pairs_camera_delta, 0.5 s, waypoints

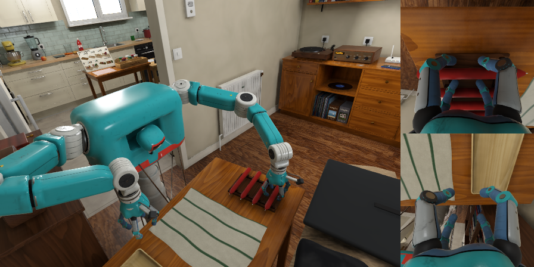R -188 290 699, 9 85 51, -99 14 -5, 63, tips 0 -38 123, 38 0 123, 0 38 123, -38 0 123. L 322 253 938, 9 85 52, 14 50 -85, 56, tips 0 35 123, 34 0 123, 0 -34 123, -34 0 123. Base. Camera 758, -10 -85 -51

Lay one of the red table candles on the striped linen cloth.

R: position x=+0 y=+0 z=+0 rotation rx=+0.0 ry=+0.1 rz=+0.1 grip=+1 thumb thumb_x=+0 thumb_y=+0 thumb_z=+0 index index_x=+0 index_y=+0 index_z=+1 middle middle_x=+0 middle_y=+0 middle_z=+1 ring ring_x=+0 ring_y=+0 ring_z=+1 | L: position x=+0 y=+1 z=+1 rotation rx=-0.1 ry=+0.0 rz=-0.1 grip=-23 thumb thumb_x=+0 thumb_y=-12 thumb_z=+0 index index_x=-12 index_y=+0 index_z=+0 middle middle_x=+0 middle_y=+12 middle_z=+0 ring ring_x=+12 ring_y=+0 ring_z=+0 | base forward=+0 left=+0 turn_left=+0.0
